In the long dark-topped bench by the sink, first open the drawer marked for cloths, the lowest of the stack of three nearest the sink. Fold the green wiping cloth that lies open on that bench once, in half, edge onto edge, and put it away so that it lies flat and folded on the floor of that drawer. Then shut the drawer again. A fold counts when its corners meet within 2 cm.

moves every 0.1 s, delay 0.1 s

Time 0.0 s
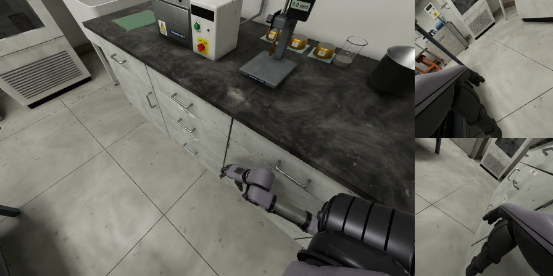C555 R530695320500600500425500567096t515488623i526605624m505606625r484606622l460602603e611640252 L375694217500600500575500433096t515512623i526395624m505394625r484394622l460398603e460651154 E452556

hold
R502502497499500499500 L499502499500500502500t500497501i500503501m500504500r500504500l501503501
R504504492498500498500 L498504498499500506500t500493501i499507501m500507500r501507500l501505503
R508507485497500496500 L499509498500501510500t500490501i499510501m500510500r501510500l501507503
R512509479496501494500 L501513499500502514500t500490500i499510500m500510500r501510500l501506503
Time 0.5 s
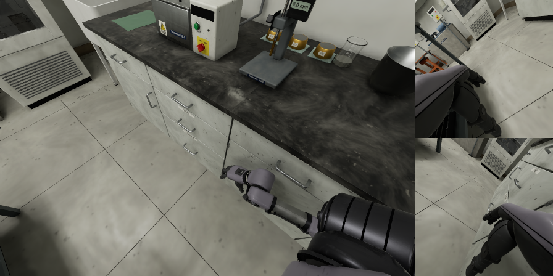C555 R531696317502600498426503567096t515488623i526605624m505606625r484606622l460602603e611640250 L374695216494600500574504433091t515507624i525401626m505399625r484399622l461402605e461651154 E452556

R514510475495501493500 L506516501502502515500t500490500i499509500m500511500r501510500l501505502
R514510473495500493500 L512518505505503516500t500490500i499509500m500511500r501510500l501506502
R514509474495500493500 L519518508508504515500t500489500i499510500m500511500r501510500l502508502
R514508474495500494500 L526519510510504513500t500489500i499510500m500510500r501511500l502509501
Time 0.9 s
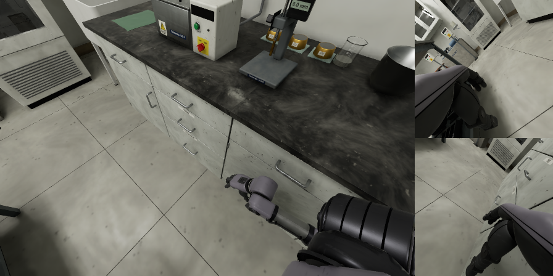C555 R537700307511599492427514567096t515488623i526605624m505606625r484606622l460602603e609640241 L376702218473596505569523431065t515494624i524413626m505414625r486413622l463410608e471654154 E452556

R514508473494500493500 L531517510512504511500t500491500i499509500m500505500r500505500l501507501
R514507474494500493500 L534515509514503510500t500497500i500504500m500505500r500505500l501505500
R513506473493500494500 L536512508515502509500t500497500i500503500r500503500l501505500
R513504473493500494500 L538510507516501508500t500497500i500503500m500502500l501505500
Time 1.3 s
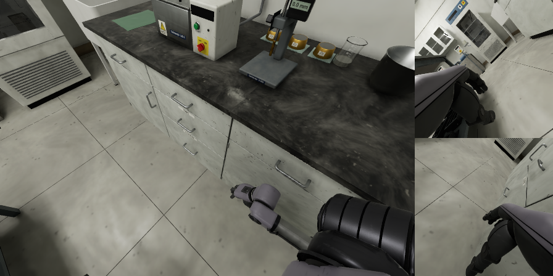C555 R543703295521596483429527565096t515488623i526605624m505606625r484606622l460602603e606639231 L389708222459588523560545434047t515484624i523423626m505422625r486421622l465420609e486655154 E452556

R513503473494500494500 L539507504516501507500t500488498i499508498m500503499
R513503473493500494500 L539504500516500507500t500501500i500500499m500501500r500501500l500501500
R511502475494500494500 L535501497514499506500t500503500i500497500
R509501481495500495500 L527499497511499504500
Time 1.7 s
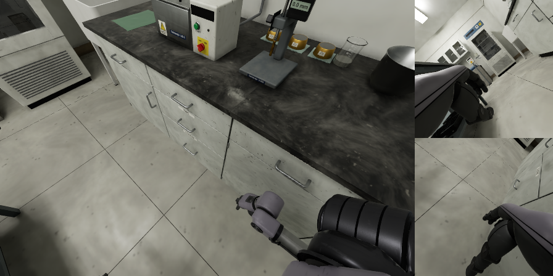C555 R549704283529592474432539562096t515488623i526605624m505606625r484606622l460602603e604637222 L405710224450576542554565446039t515480624i523427625m505424625r487423622l466423609e501653153 E452556

R504500489 L516499499507499502500
hold
hold
hold
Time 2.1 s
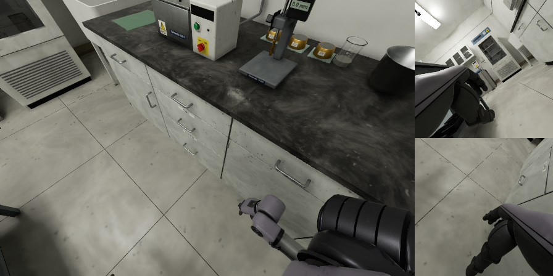C555 R551704279532590471433543561096t515488623i526605624m505606625r484606622l460602603e602635217 L411710224448571547553571453043t515483624i523424625m505424625r487424622l466423609e507652153 E452556

hold
B500501498
R501500500 B501503493
B503507486
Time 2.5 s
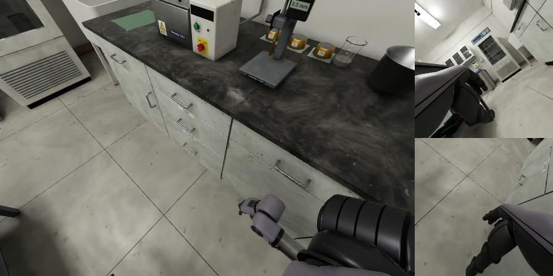C555 R551704279532590471433543561096t515488623i526605624m505606625r484606622l460602603e602635218 L411710224448571547553570453043t515483624i523424625m505424625r487424622l466423609e507652153 E452556

B505511479
B506514472
L498499499 B508518465
B509521458
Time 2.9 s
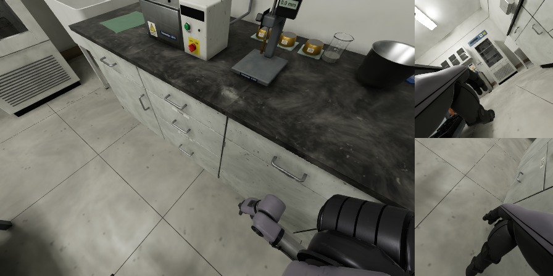C555 R551704279532590471433543561096t515488623i526605624m505606625r484606622l460602603e603635219 L411710224448571547553570453043t515483624i523424625m505424625r487424622l466423609e508652154 E452556

B511524451
B512527445
B513529441
B514532436
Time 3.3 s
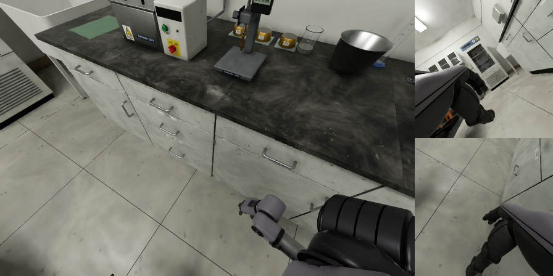C555 R551704279532590471433543561096t515488623i526605624m505606625r484606622l460602603e604635220 L411710224448571547553570453043t515483624i523424625m505424625r487424622l466423609e509652154 E452556

B516534431
B518537425
B518537423
B519539419
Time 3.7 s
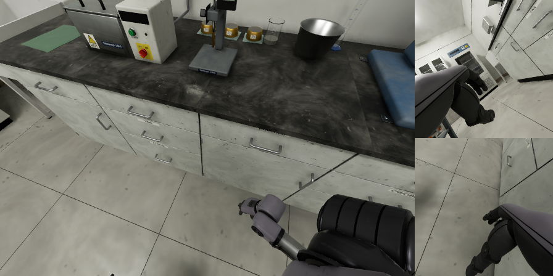C555 R551704279532590471433543561096t515488623i526605624m505606625r484606622l460602603e604635221 L411710224448571547553570453043t515483624i523424625m505424625r487424622l466423609e510652154 E452556

B520541416
B520542415
B520542414
B521541414
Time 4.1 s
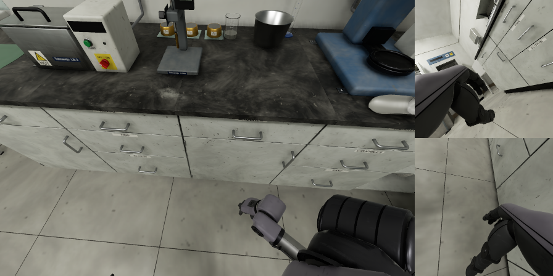C555 R551704279531590471433543561096t515488623i526605624m505606625r484606622l460602603e604635221 L411710224448571547553570453043t515483624i523424625m505424625r487424622l466423609e510652154 E452556

B521542412
B521542414
B521543413
B520542415
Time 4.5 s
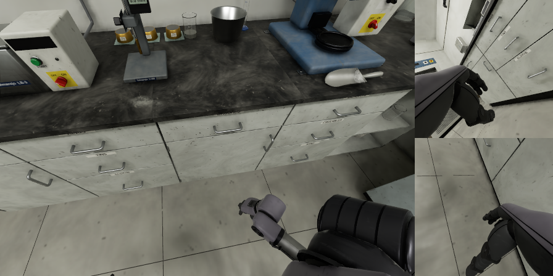C555 R551704279532590471433543561096t515488623i526605624m505606625r484606622l460602603e604635221 L411710224448571547553570453043t515483624i523424625m505424625r487424622l466423609e511652154 E452556

B519540416
B519539420
B518536425
B517536427
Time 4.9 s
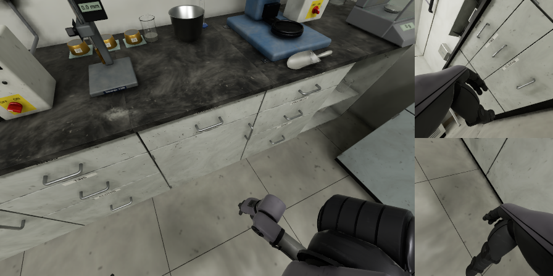C555 R551704279532590471433543561096t515488623i526605624m505606625r484606622l460602603e604635221 L411710223448571547553570452043t515483624i523424625m505424625r487424622l466423609e510652154 E452556

B515533432
B514531437
B513528442
B512525449
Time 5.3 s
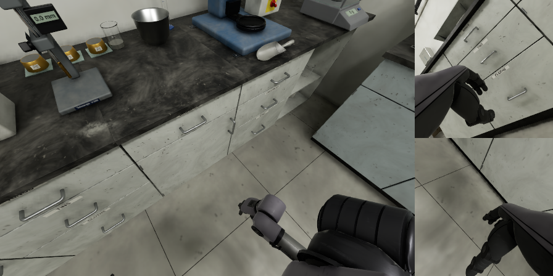C555 R551704279532590471433543561096t515488623i526605624m505606625r484606622l460602603e604635220 L411710223448571547553570452043t515483624i523424625m505424625r487424622l466423609e509652154 E452556

B510523455
B508520460
B507516467
B506512475
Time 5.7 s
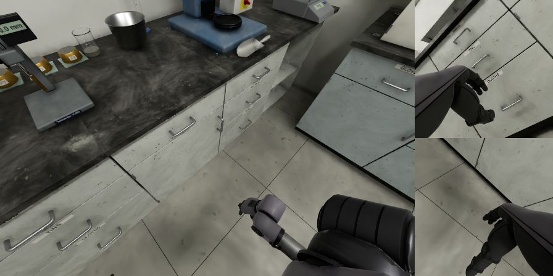C555 R551704279532590471433543561096t515488623i526605624m505606625r484606622l460602603e603635219 L411710224448571547553570453043t515483624i523424625m505424625r487424622l466423609e508652154 E452556

B504509482
B502506489
hold
hold
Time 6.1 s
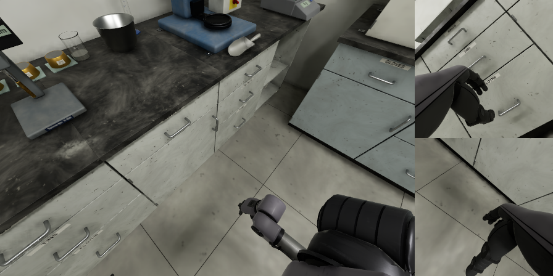C555 R551704279532590471433543561096t515488623i526605624m505606625r484606622l460602603e603635217 L411710224448571547553570453043t515483624i523424625m505424625r487424622l466423609e507652153 E452556

hold
hold
hold
hold
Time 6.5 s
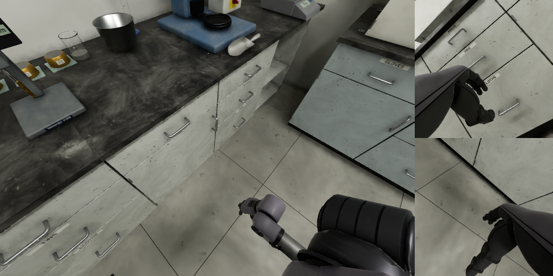C555 R551704279532590471433543561096t515488623i526605624m505606625r484606622l460602603e602635217 L411710224448571547553570453043t515483624i523424625m505424625r487424622l466423609e507652153 E452556

hold
hold
hold
hold
hold
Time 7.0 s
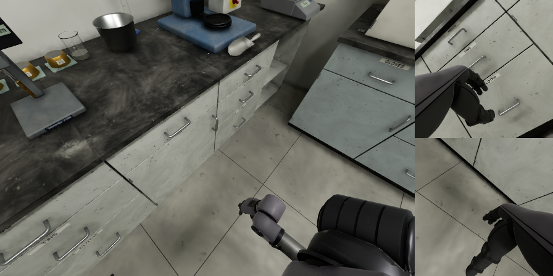C555 R551704279532590471433543561096t515488623i526605624m505606625r484606622l460602603e602635217 L411710224448571547553570453043t515483624i523424625m505424625r487424622l466423609e507652153 E452556

E508500
E529501
E559501
E593502
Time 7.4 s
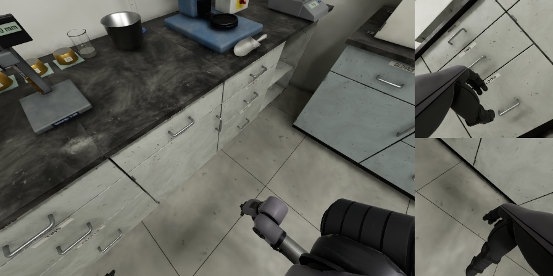C555 R554704276530590470437543565096t515488623i526605624m505606625r484606622l460602603e601635211 L410710229451571550550570450043t515483624i523424625m505424625r487424622l466423609e502652153 E455556

E622503
E644503
E656504
E658504
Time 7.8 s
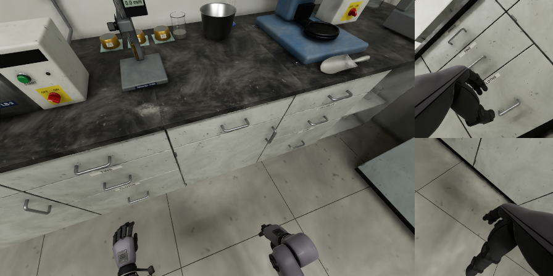C556 R568704245512590459476543587096t515488623i526605624m505606625r484606622l460602603e578635166 L419710273481571568519570432043t515483624i523424625m505424625r487424622l466423609e463652163 E484556

E649503
E628503
E599502
E564502
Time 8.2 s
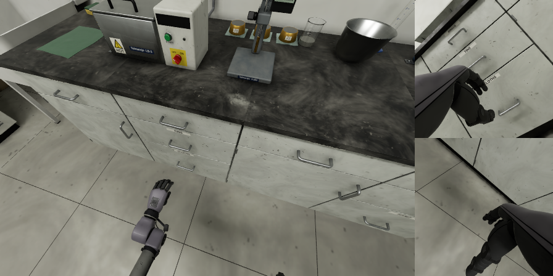C557 R562703205486590460530543585096t515488623i526605624m505606625r484606622l460602603e524635134 L457709313524571566476570433043t515483624i523424625m505424625r487424622l466423609e428652197 E519557

hold
hold
hold
hold
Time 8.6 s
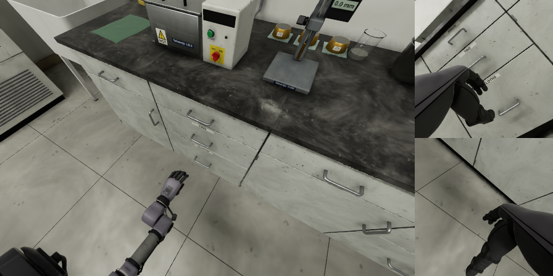C557 R556703195479590463544543579096t515488623i526605624m505606625r484606622l460602603e508635131 L470709319534571562466570438043t515483624i523424625m505424625r487424622l466423609e423651210 E529557

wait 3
R500503500e500503500 L500503500e500503500
R500510500e500510500 L500510500e500510500
R500519500e500518500 L500519500e500518500
R500525500e500522500 L500525500e501522501
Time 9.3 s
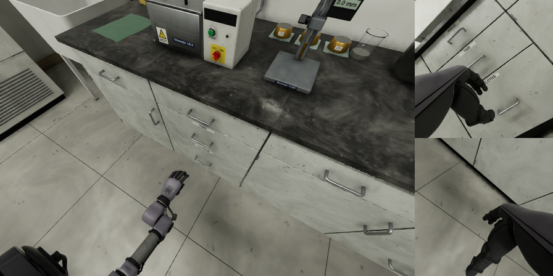C557 R556704195479590463544543579096t515488623i526605624m505606625r484606622l460602603e507635131 L470710319534571561466570438043t515483624i523424625m505424625r487424622l466423609e423651210 E529557

R500526500e500522501 L500526500e501522502
R500524500e500522501 L500524500e501522502
R500521500e500521500 L500521500e500521500
R500518500e500521499 L500518500e499521499
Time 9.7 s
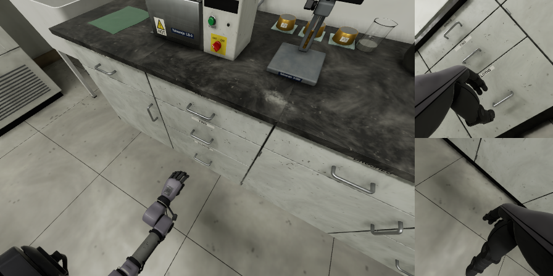C557 R556705195479590463544543579096t515488623i526605624m505606625r484606622l460602603e507635131 L470711319534571562466570438043t515483624i523424625m505424625r487424622l466423609e424652211 E529557

R500512500e500518499 L500512500e498518497
hold
hold
hold
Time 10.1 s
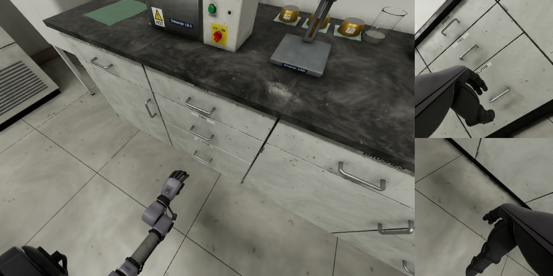C557 R556703195479590463544543579096t515488623i526605624m505606625r484606622l460602603e507635131 L470709319534571562466570438043t515483624i523424625m505424625r487424622l466423609e423651210 E529557

R500501500
hold
L504502506
L511504517
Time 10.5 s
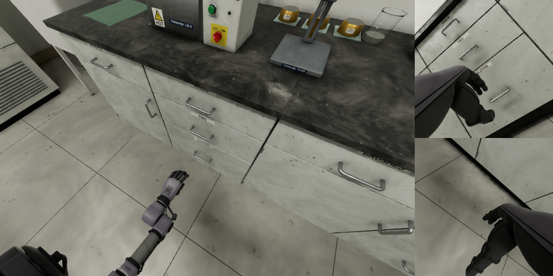C557 R556703195479590463544543579096t515488623i526605624m505606625r484606622l460602603e507635131 L470709319534571562466570438043t515483624i523424625m505424625r487424622l466423609e423651210 E529557

L519506530
L525508540
L528509544500500499500
L529510544
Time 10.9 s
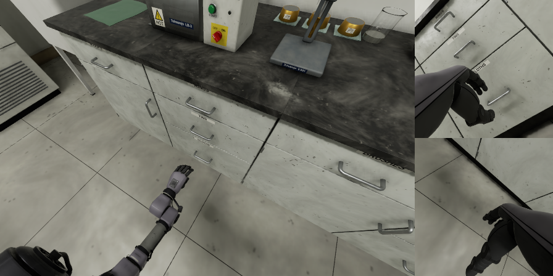C557 R556703195479590463544543579096t515488623i526605624m505606625r484606622l460602603e507635131 L477712330534571562466571438043t515483624i523424625m505424625r487424622l466423609e430655221 E529557

L526511540
L522512535
L518514529499500500500
L513515521
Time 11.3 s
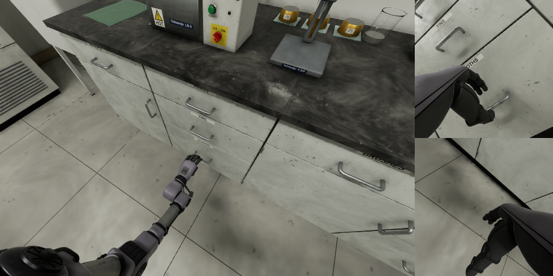C557 R556703195479590463544543579096t515488623i526605624m505606625r484606622l460602603e507635131 L488717347535570562466571438043t515483624i523424625m505424625r487424622l466423609e441656240 E529557

L509515516
L506514512
L505511509
hold
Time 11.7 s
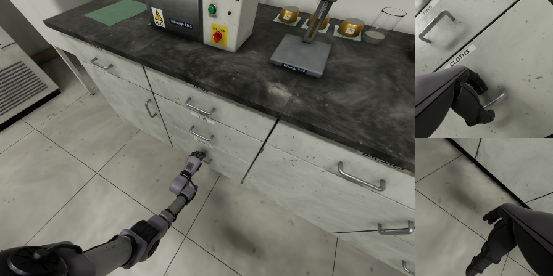C557 R556703195479590463544543579096t515488623i526605624m505606625r484606622l460602603e507635131 L493723355535571561467571438043t515483624i523424625m505424625r487424622l466423609e449653254 E529557

L501502501
hold
Lm500499500
Lt500497500i500503500m500503500r500503500l501503500
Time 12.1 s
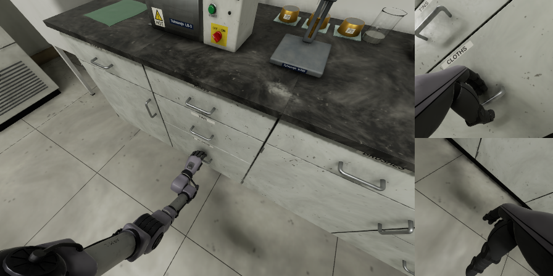C557 R556703195479590463544543579096t515488623i526605624m505606625r484606622l460602603e507635131 L493724356535571561467571438043t515483624i523424625m505425625r487424622l466423609e451652257 E529557

Lt500495500i500505500m500505500r500505500l501505500
Lr500505500
Lt500496500i500505500m500505500r500505500l501505500
Lt500497500i500504500m500505500r500505500l501505500
Lt500497500i500505500m500505500r500505500l501505500
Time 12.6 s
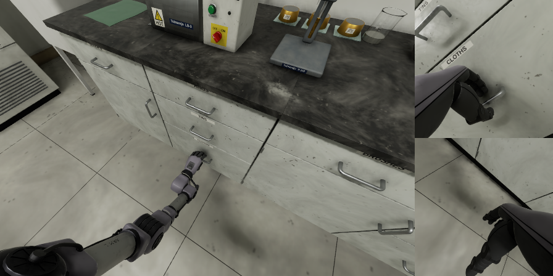C557 R556703195479590463544543579096t515488623i526605624m505606625r484606622l460602603e507635131 L494724356535571561467571438033t515478624i523429625m505430625r487429622l467429609e451652257 E529557

Lt500497500i500505500m500505500r500505500l501505500
Lt500496500i500505500m500505500r500505500l501505500
Lt500496500i500505500m500505500r500505500l501505500
Lt500496500i500505500m500505500r500505500l501505500
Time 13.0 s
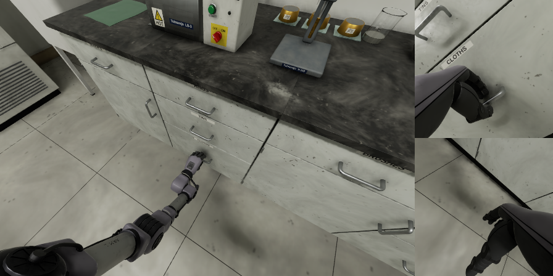C557 R556703195479590463544543579096t515488623i526605624m505606625r484606622l460602603e507635131 L494724356535571561467571438023t515474624i522436625m505437625r488436622l468435609e451652257 E529557

Lt500496500i500505500m500505500r500505500l501505500
Lt500496500i500505500m500505500r500505500l501505500
Lt500501500i500505500m500505500r500506500l501506500
Li500505500m500505500r500506500l501506500
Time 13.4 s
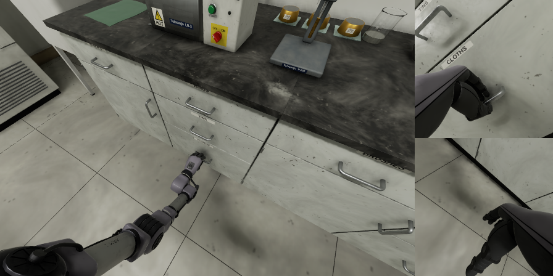C557 R556703195479590463544543579096t515488623i526605624m505606625r484606622l460602603e507635131 L493724356535571561466570437013t515470624i521442625m505443625r488442622l470442609e451652257 E529557

Li499505500m500505500r500505500
Lt500492499i500503499m500501499r500505500l501504500
Lt502475492i499510495m500504497
Lt504461482i499517490m500508494r500506497
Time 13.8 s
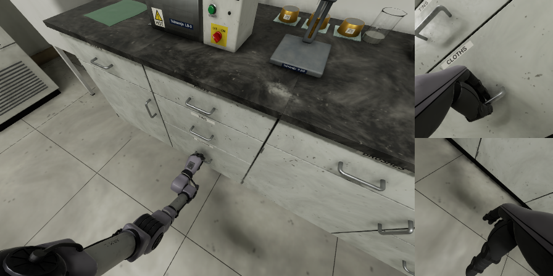C557 R556703195479590463544543579096t515488623i526605624m505606625r484606622l460602603e507635131 L494724356535571561467571438009t515471624i521448625m505448626r489448622l471448610e451652257 E529557

Lt506458478i498520489m500511493r501509496
Lt506459478i498521489m500513493r501510495
Lm500513494l500502500
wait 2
L492500488
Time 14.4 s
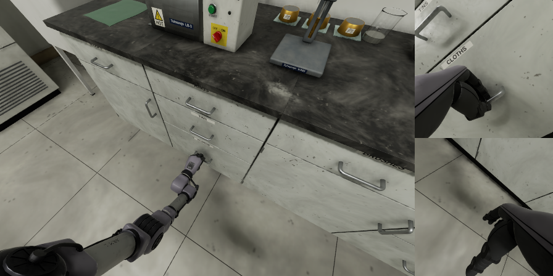C557 R556703195479590463544543579096t515488623i526605624m505606625r484606622l460602603e507635131 L493724356535571561466570438004t514467624i521448624m505448625r489448623l471451610e451652257 E529557

L484500474
L476503460t506466482i498519491m500513494r500506497
L474503454500500500500t507473485m500511494r500499500l499497500
L474501454t507472484i498521490
